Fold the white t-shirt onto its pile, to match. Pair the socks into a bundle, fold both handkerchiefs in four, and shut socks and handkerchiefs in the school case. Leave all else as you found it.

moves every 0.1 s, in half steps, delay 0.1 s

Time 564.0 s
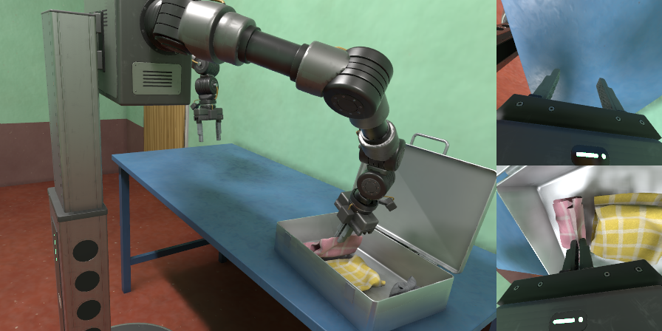C517 R571618478481591536542541419004e549511421 L467590622512598483582500557070e412493660

R508516485503500503500
R508516485504500501500
R506518487504500501500
R506518487503500501500
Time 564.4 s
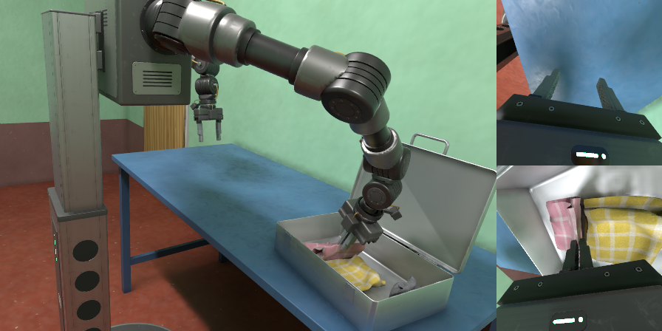C517 R572622475480590539542544420004e549513422 L467590622512598483582500557070e412493660

R507518489
R505516490503500501500
R503510495
hold
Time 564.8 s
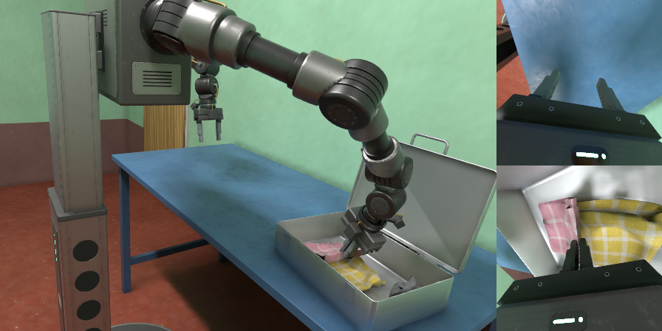C517 R574626472479589541541546421004e549516423 L467590622512598483582500557070e412493660

hold
hold
R502502493501500502500
R506504487503498503500
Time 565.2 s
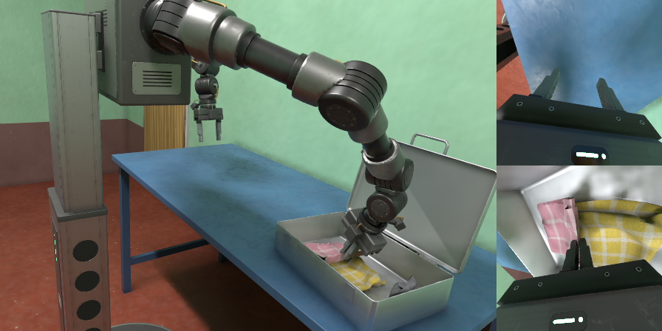C517 R574626472479589541541546421004e549516423 L467590622512598483582500557070e412493660

R508506485503498503500
R506506487503500503500
R504504488503500503500
R505502490
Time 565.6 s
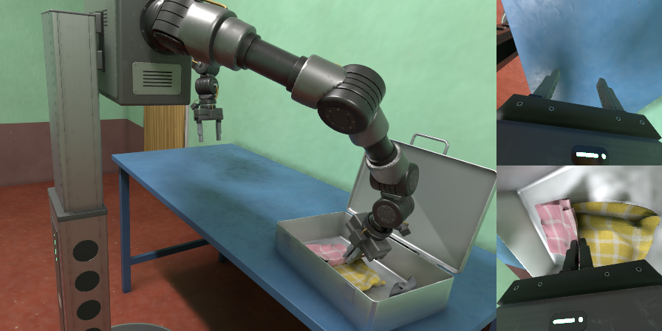C517 R575627469476587543540549423004e549518424 L467590622512598483582500557070e412493660

R505500490501500502500
R506500492501500502503
R506500492
R504500492500500500508
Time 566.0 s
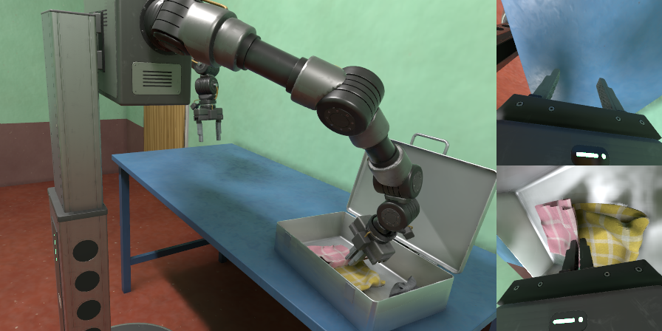C517 R576627467475587543540550423005e549519425 L467590622512598483582500557070e412493660

R502498493
R502498493500500500506
R503498495
R504498494
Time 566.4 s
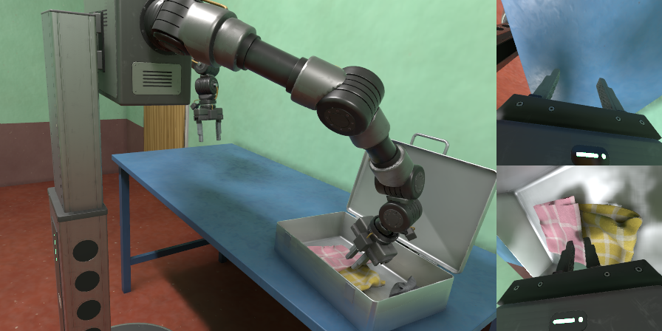C517 R577627466475586543540550423019e549519425 L467590622512598483582500557070e412493660

R505496490
R508496485497500499500
R509494482497500497500
R509492482497500497503
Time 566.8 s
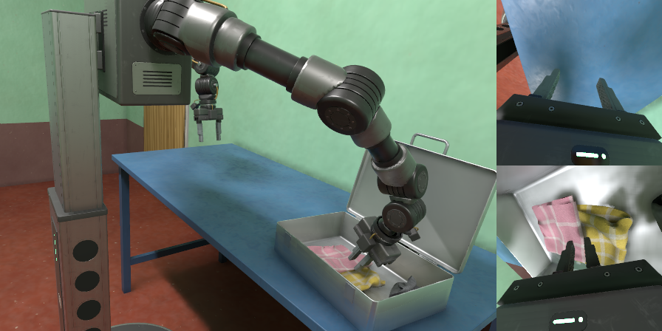C517 R578626463476587542540549423019e549518425 L467590622512598483582500557070e412493660

R508492485495500497500
R505490490495500497500
R501488496494500496500
R497484499494500496500
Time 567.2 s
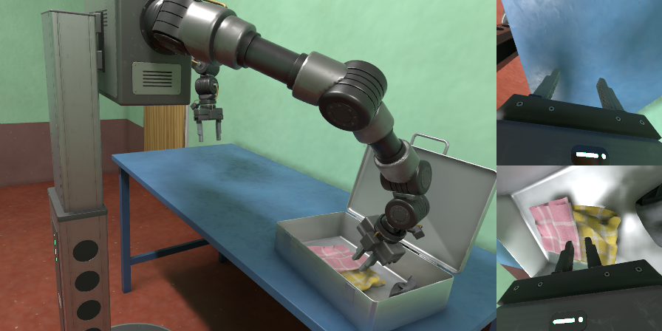C517 R580624460478589539541545421022e549515423 L467590622512598483582500557070e412493660

R497478499492500496500
R497472499492500494500
R497466497492500494505
R495462497492500494503
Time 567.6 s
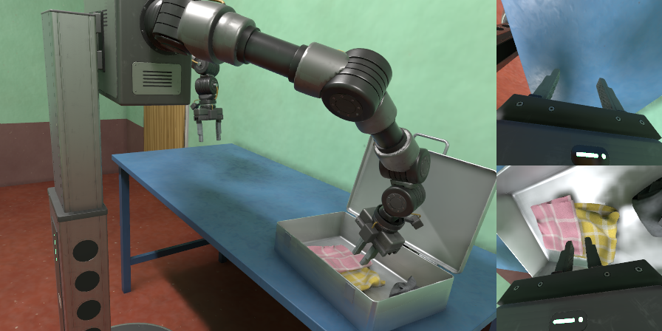C517 R579620460481592535543539419022e549511420 L467590622512598483582500557070e412493660

R495456497492500494500
R496452499489500493500e498458480
R496450499489500493500e499456484
R496446499489500493500e496460482
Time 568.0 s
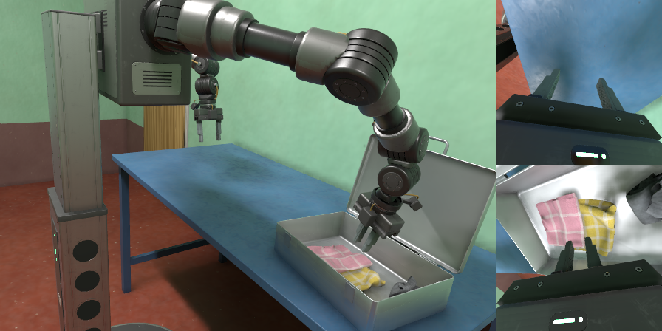C517 R578610460486595528545531416022e548503415 L467590622512598483582500557070e412493660

R496442499487500492500e494466481
R496444499487500492500
R496464499
hold
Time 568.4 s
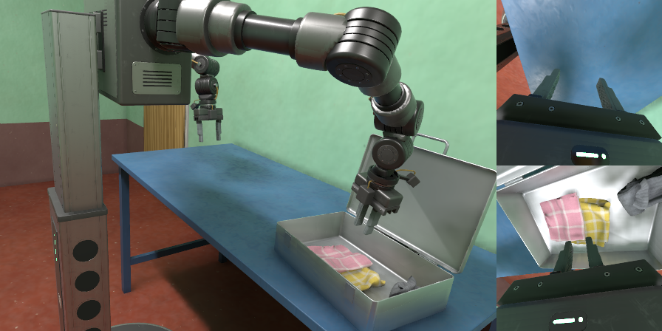C517 R577598460492598520546521414025e546496410 L467590622512598483582500557070e412493660

hold
hold
hold
R500478500499510498505
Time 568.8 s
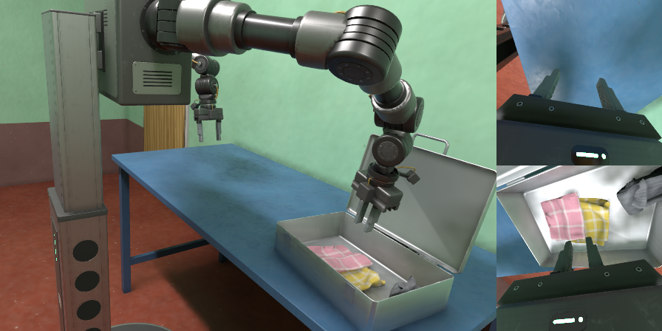C517 R577598460491598520546521414025e546495410 L467590622512598483582500557070e412493660

R502458499497520499503
R502450499497524499500
R503454501497524497500
R507454502499524496500
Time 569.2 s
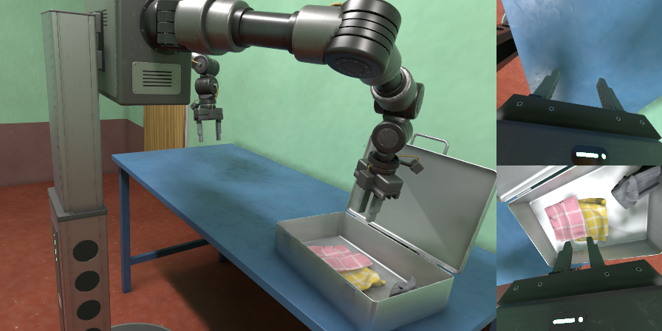C517 R578590459496598519534520408028e545492407 L467590622512598483582500557070e412493660

R508454504499524498500
R508454504499526498500
R508454504501526496500
R509456503501524496505
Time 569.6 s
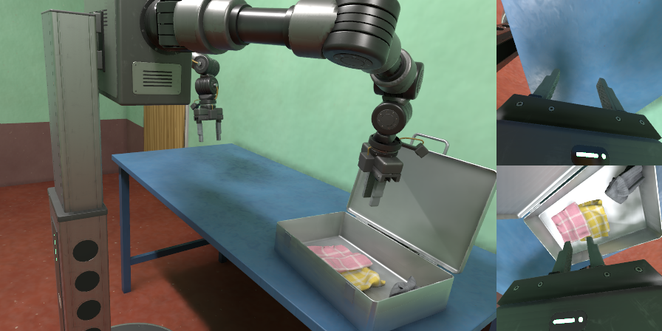C517 R580579460503598519514519403028e542489403 L467590622512598483582500557070e412493660

R510456505501524497503
R511456507501526497500
R511458507503526495500
R511458507503526495500
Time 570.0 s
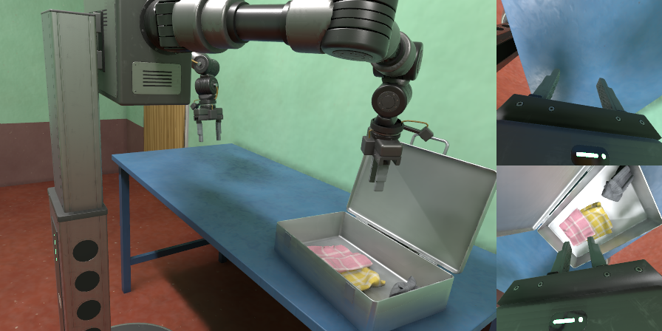C517 R582570461508598519498519402031e541487401 L467590622512598483582500557070e412493660

R511458507503526497500
R513456508505526496500
R513456508504526494500e497484499
R516454510506528494505e497484499
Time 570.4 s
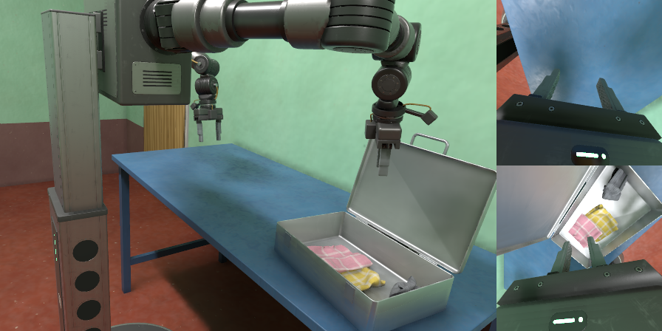C517 R584561463516597520480523405031e540485400 L467590622512598483582500557070e412493660

R519452513508528493503e497484499
R520452515508530493500
R520450517510530492500
R525452517510530492500
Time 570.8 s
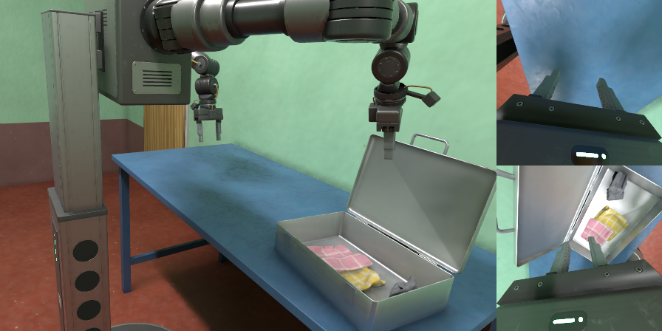C517 R588551466525594521462530413034e539482400 L467590622512598483582500557070e412493660

R525454517510528492500
R527458518513528494500
R527460518513526494504
R527466518513524494500
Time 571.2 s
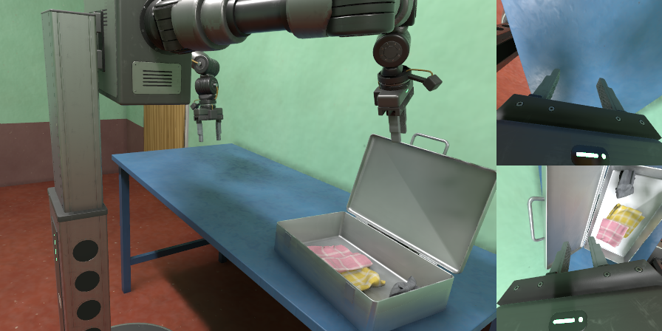C517 R594541469534591523446539426034e540479401 L467590622512598483582500557070e412493660

R527472518513524494500
R527482518511522494500
R527490518511520496500
R529494518511518496500
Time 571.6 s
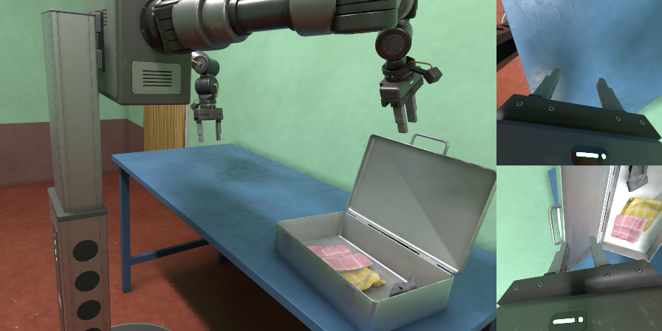C517 R600536473542587524436547439038e541478404 L467590622512598483582500557070e412493660

R529498518509516497500
R529500518509514497503
R529500518509514497500
R530502520508512497500
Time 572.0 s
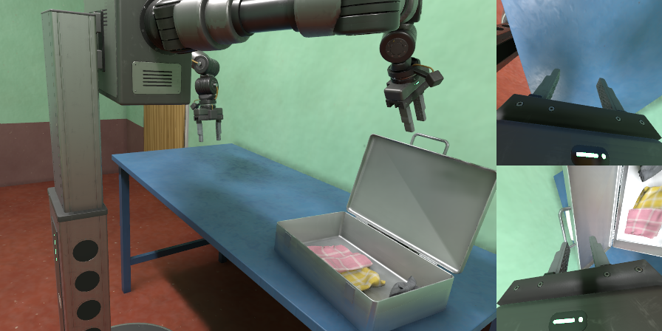C517 R606536477547585525431553451041e544478407 L467590622512598483582500557070e412493660

R532502519508512497494e511492520
R534506520508510497500e511496520
R531504517508510497500
R518504511
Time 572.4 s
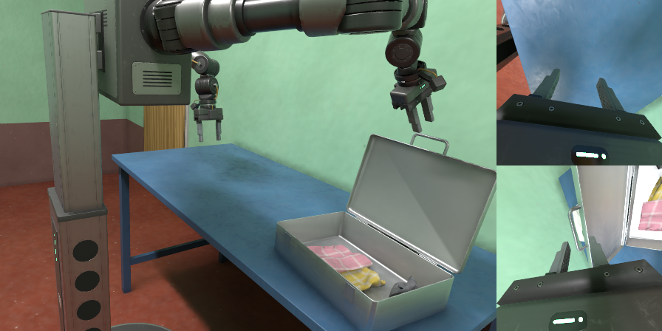C517 R614537482550582526427557461035e547478412 L467590622512598483582500557070e412493660

R508500504
hold
hold
hold
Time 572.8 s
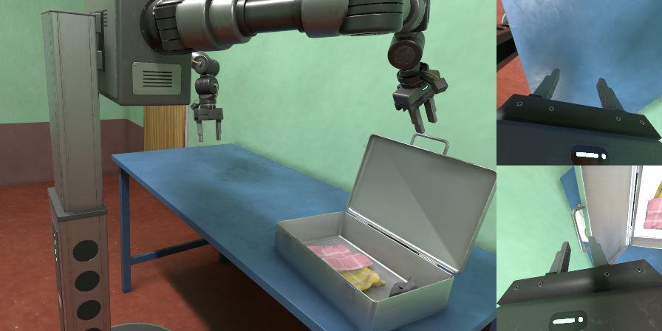C517 R615537482551582526427557462035e547478413 L467590622512598483582500557070e412493660

hold
R508512504
R517526507501500502503
R522530510
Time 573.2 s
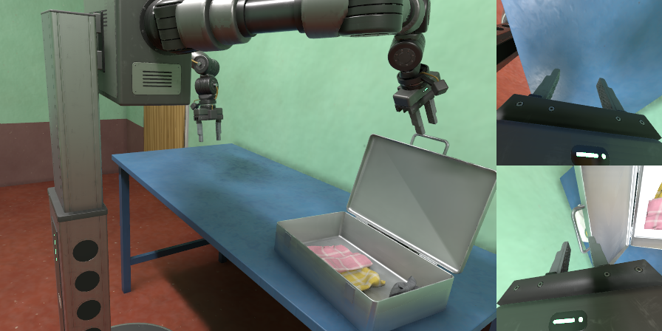C517 R616539483551582526427557462035e547478413 L467590622512598483582500557070e412493660

R520528510502500499496
R518524509501500497496
R515522506
R512518504500500500500
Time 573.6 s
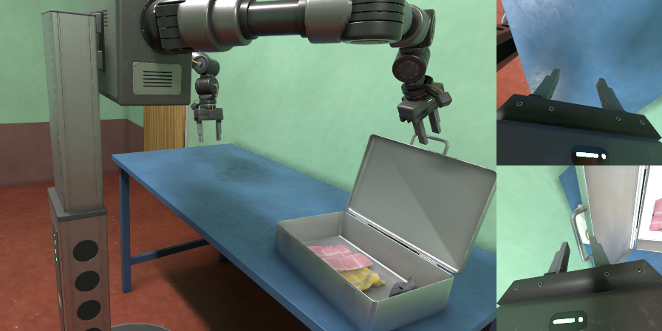C517 R620545485551582527427557462038e549481416 L467590622512598483582500557070e412493660

R510514505
R508510504500500500496
R505508503
R503502501500500500495
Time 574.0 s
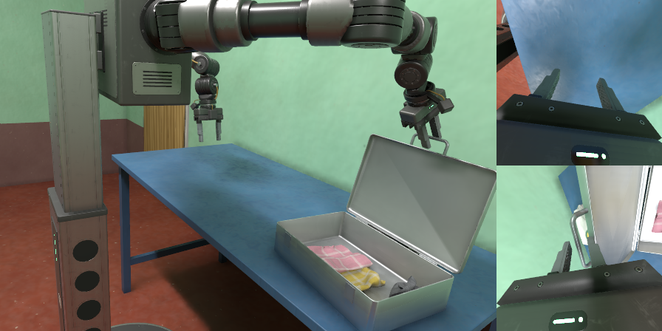C517 R622548486551582527427557462030e550482418 L467590622512598483582500557070e412493660

R500500500
hold
R499500498500500500496
hold
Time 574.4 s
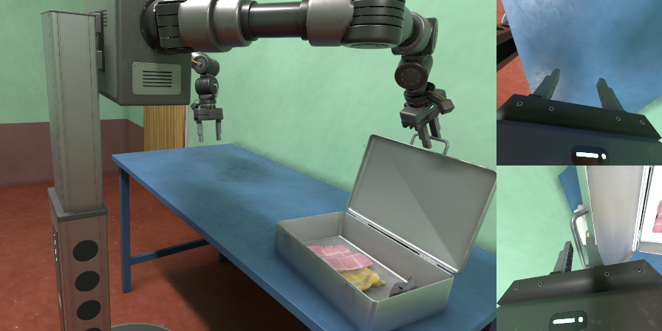C517 R622548486550582527427557462021e551483419 L467590622512598483582500557070e412493660

R500500500500500500496
hold
R500498500500500500496
hold
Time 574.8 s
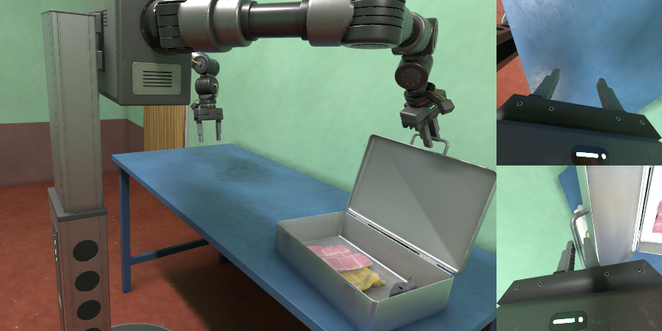C517 R622548486550582527427557462013e551483419 L467590622512598483582500557070e412493660

R500500500500500500496
hold
hold
R500498500500500500497
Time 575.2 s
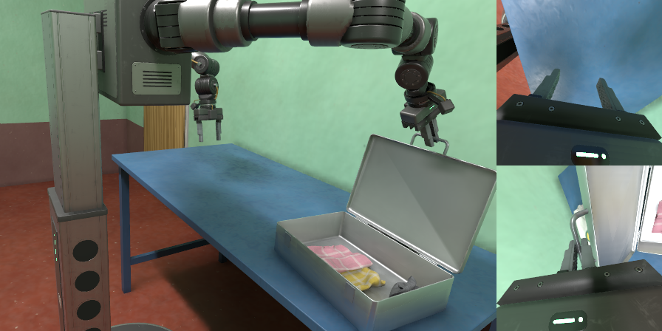C517 R622548486550582527427557462009e551483419 L467590622512598483582500557070e412493660

hold
hold
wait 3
R491496497499498498500
R480492492
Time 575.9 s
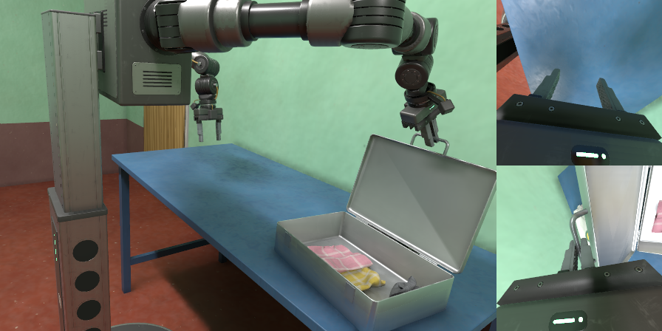C517 R622548486550582527427557462008e551483419 L467590622512598483582500557070e412493660

R472490486
R470490485498498501500
R467490483
R465492482496500501500
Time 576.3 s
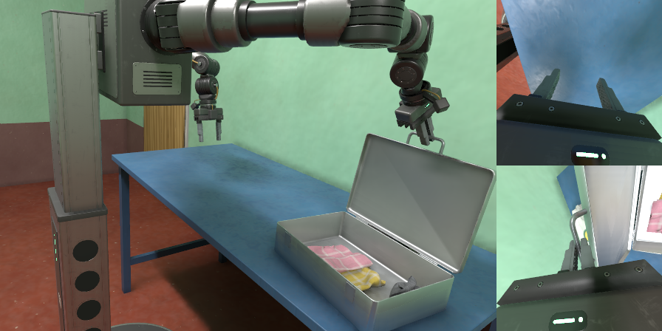C517 R618547483550582527427557462008e548483414 L467590622512598483582500557070e412493660

R462492481497500503500
R460494480
R457494478499498503500e482492472
R455496477497498503500
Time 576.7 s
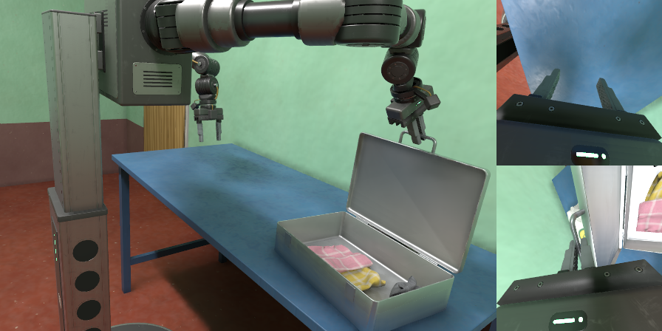C517 R610546479549583526426555462008e545483409 L467590622512598483582500557070e412493660

R452498476
R449500475
R449500473497498503500
R449504473
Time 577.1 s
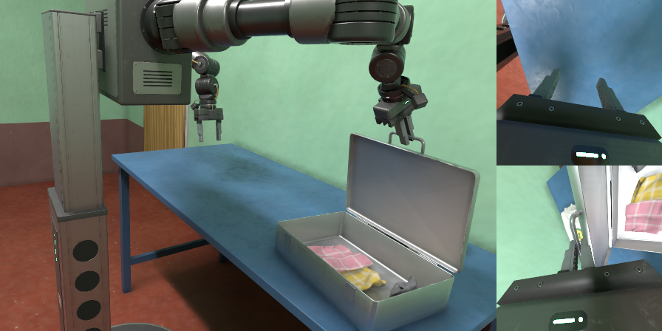C517 R600546474548584525425554461008e541482402 L467591622512598483582500557070e412493660

R449508473497500503500
R449510475497500503500
R449512475497498503500
R449514475497498503500
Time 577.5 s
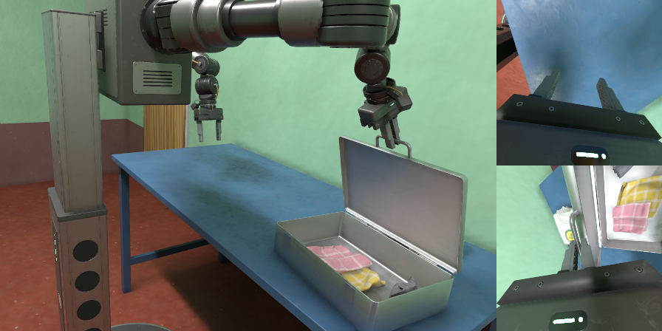C517 R590548468546586524424552460008e536484396 L467590622512598483582500557070e412493660

R452518476
R455522477497500503500
R456524476497500505500
R459524478
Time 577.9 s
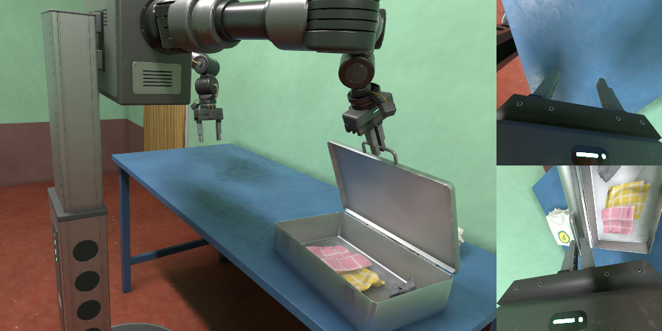C517 R578552463544587523423549459008e530487389 L467590622512598483582500557070e412493660

R462526481499500503500
R465526482499500503500
R469526483497500503500
R472524484
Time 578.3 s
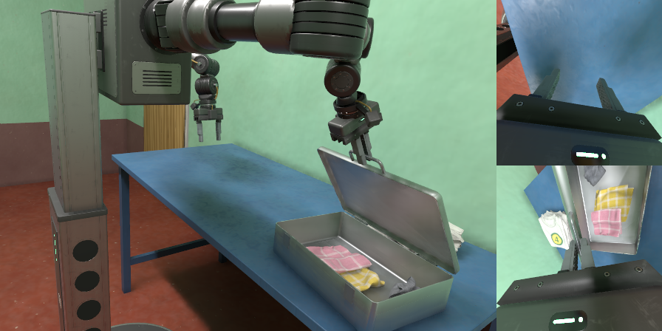C517 R571557459543588522422548459008e526489386 L467590622512598483582500557070e412493660

R475522487499498503500
R477522489499498504500
R480520490
R484518490
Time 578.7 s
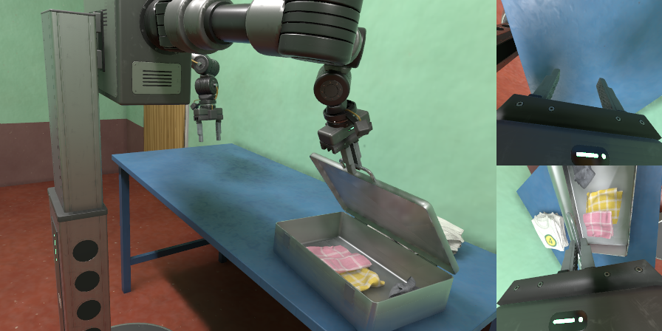C517 R565562456540589521422546458008e523490383 L467590622512598483582500557070e412493660

hold
R499504498
hold
hold
